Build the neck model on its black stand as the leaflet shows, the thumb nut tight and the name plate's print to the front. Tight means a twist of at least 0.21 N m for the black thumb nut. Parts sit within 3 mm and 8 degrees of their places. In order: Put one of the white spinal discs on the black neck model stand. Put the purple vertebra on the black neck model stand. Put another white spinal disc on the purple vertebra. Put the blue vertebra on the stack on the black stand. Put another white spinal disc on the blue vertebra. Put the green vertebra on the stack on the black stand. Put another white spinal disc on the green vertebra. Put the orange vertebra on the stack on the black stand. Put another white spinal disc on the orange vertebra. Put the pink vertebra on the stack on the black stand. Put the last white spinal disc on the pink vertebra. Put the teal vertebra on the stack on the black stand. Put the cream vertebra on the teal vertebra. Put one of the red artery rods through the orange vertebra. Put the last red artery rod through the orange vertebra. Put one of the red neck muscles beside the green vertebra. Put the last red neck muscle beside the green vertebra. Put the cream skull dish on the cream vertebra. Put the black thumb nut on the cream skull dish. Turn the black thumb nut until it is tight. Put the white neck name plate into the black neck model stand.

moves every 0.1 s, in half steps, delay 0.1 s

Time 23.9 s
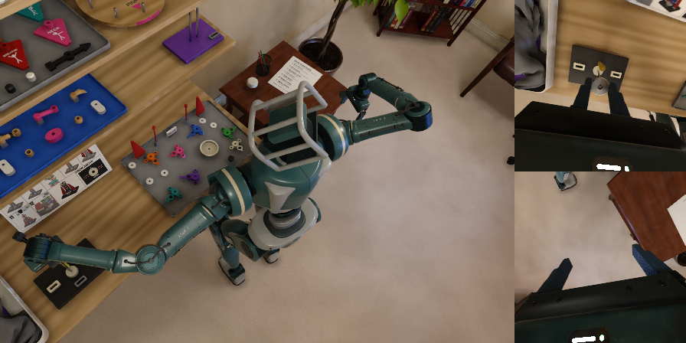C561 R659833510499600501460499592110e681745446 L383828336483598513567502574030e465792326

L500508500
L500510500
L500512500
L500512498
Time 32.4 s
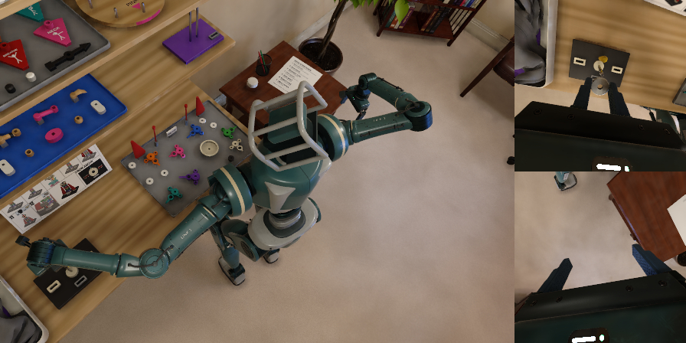C561 R659833510499600501460499592110e681745446 L387827333484598513567501574030e468791323

L492502507
L491502509
L491502509
L491502509
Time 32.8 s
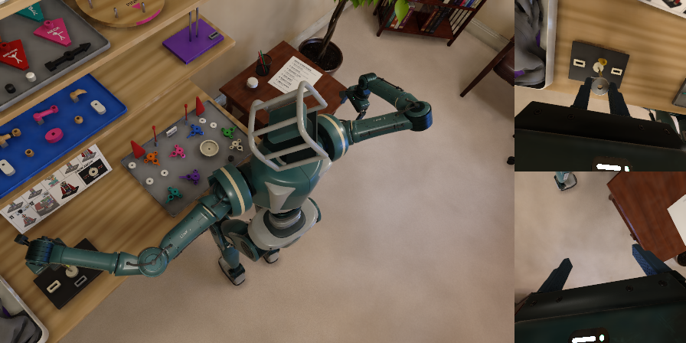C561 R659833510499600501460499592110e681745445 L385828334484598513567501574030e466790325

L492500507
L492500507
L494502506500500502500
L498504504
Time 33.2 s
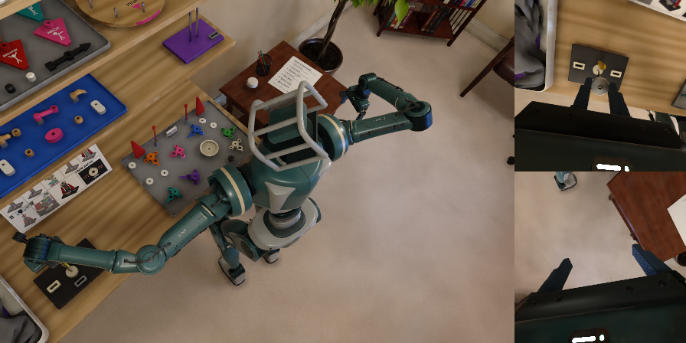C561 R659833510499600501460499592110e681745445 L384828336484598513567501574030e465790326

L500508500
L500510500
L500512500
L500512500
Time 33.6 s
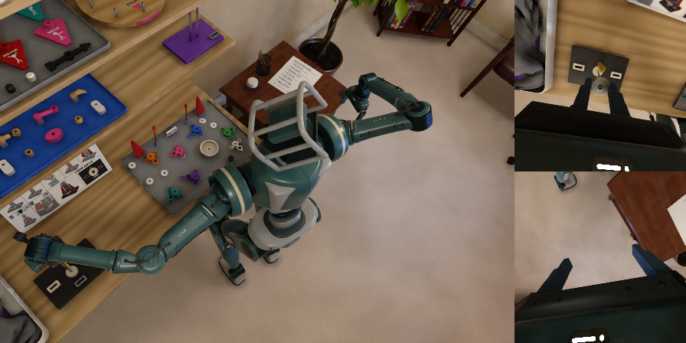C561 R659833510499600501460499592110e681745446 L383830336483598513567502574030e466790325

L500510500
L500500500
hold
hold
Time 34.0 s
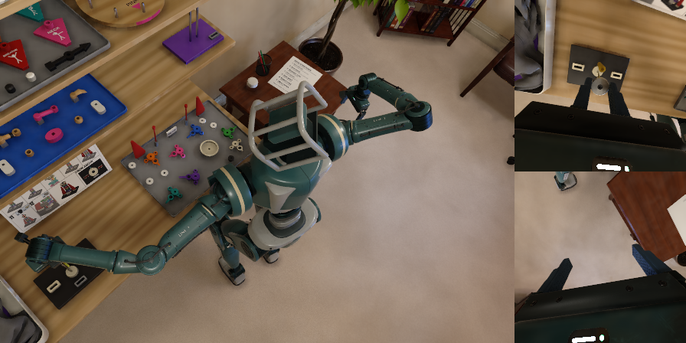C561 R659833510499600501460499592110e681745445 L384831336483598513567502575030e466790325

hold
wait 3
L500498498
L502498498
hold
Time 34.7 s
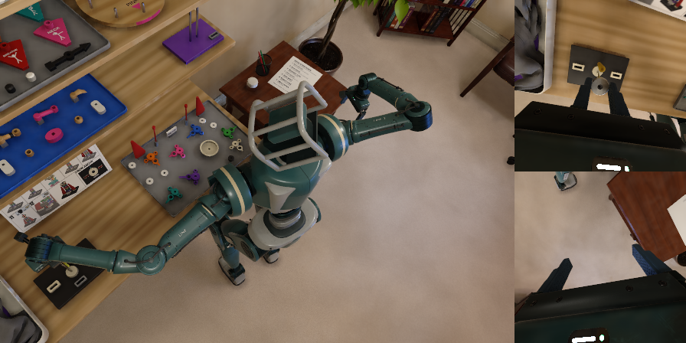C561 R659833510499600501460499592110e681745445 L384830336483598513567502574030e466790325

hold
L500504500
L500508500
L500510500
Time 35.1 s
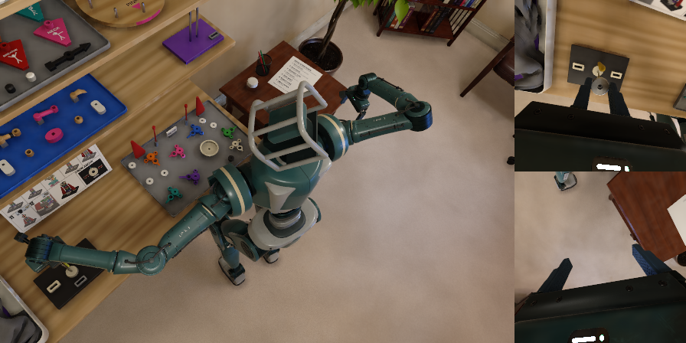C561 R659833510499600501460499592110e681745445 L384830336483598513567502574030e466790325

L500512500
L502512500
L502512500
L500512500
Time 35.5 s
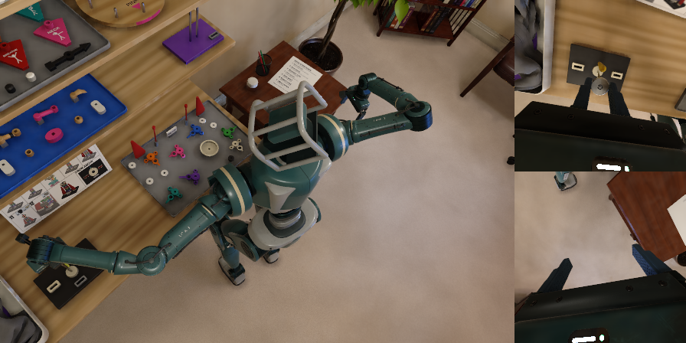C561 R659833510499600501460499592110e681745446 L384833336483598513567502575030e467791324

L500512500
L500510500
L500510500
hold
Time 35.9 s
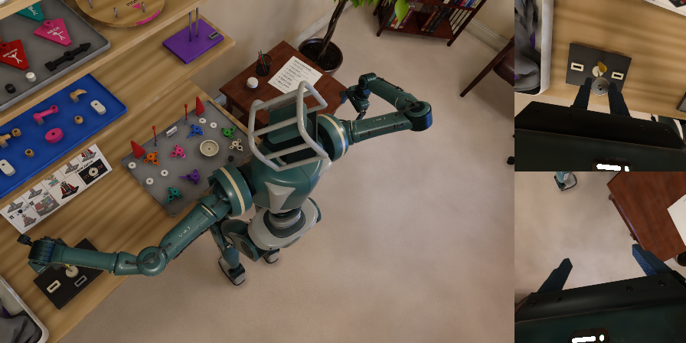C561 R659833510499600501460499592110e681745446 L384835336483598513567502574030e467791324

hold
hold
L500514500502500502508
L500528500504500504500
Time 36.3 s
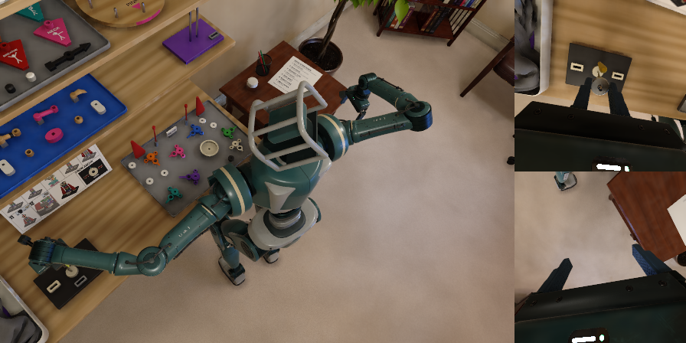C561 R659833510499600501460499592110e681745446 L384836336483598513567502574030e467791324

L500538498513500513500
L500544500522500524500
L500550500526500530500e556552468
L500554502528500532500e554564476
